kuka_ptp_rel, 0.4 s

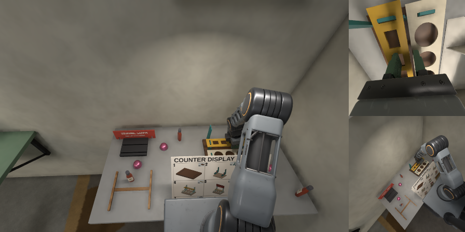R joints 20 48 103 -27 27 94, 482 -192 874, -1 -22 -98, -100 -1 1, 31. Torso joints 592. Base. Camera 20 164 1620, 68 -2 -73, -3 -100 0

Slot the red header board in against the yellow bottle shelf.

PTP_REL {A1 -2.24, A2 -9.82, A3 2.89, A4 4.07, A5 6.49, A6 -2.50}
